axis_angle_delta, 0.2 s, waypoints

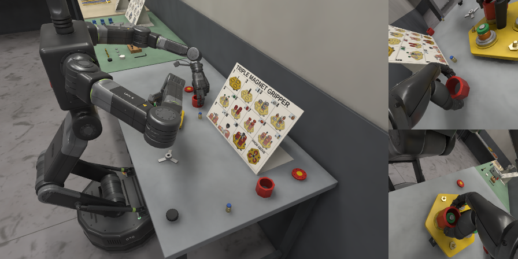R 276 -131 904, 0 0 -100, -39 92 0, 54, tips 15 10 124, 24 79 125, 6 79 126, -10 43 56, -22 42 51. L 525 -19 860, 0 0 -100, 11 99 0, 68, tips 15 -5 124, 24 -89 126, 7 -88 126, -10 -40 66, -21 -39 59. Base. Camera 59 -1040 1597, 30 70 -65, 92 -40 0

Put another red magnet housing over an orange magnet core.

right position: 0.0 0.0 0.0; rotation: -0.93 -0.33 0.14 0.1; gripper: 5.5; thumb: 0.0 0.0 0.0; index: 0.0 0.1 0.0; middle: 0.0 0.2 0.0; ring: 0.0 0.0 0.0; little: 0.1 -0.1 0.1
left position: 0.0 0.0 0.0; gripper: 4.1; thumb: 0.0 -1.1 0.0; index: 0.0 1.1 0.0; middle: 0.0 1.2 0.0; ring: 0.0 0.0 0.0; little: 0.0 -0.1 -0.1
base: 0.0 0.0 0.0
